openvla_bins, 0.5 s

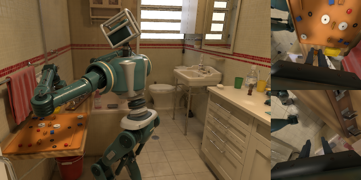R -312 -33 1575, 5 91 42, -87 -16 46, 36. L -471 46 1178, 1 76 65, -100 0 2, 15. Base. Camera 590, 2 -95 -30

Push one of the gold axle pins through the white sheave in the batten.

128 128 128 128 128 128 83 132 122 140 126 139 135 20 128 128 128
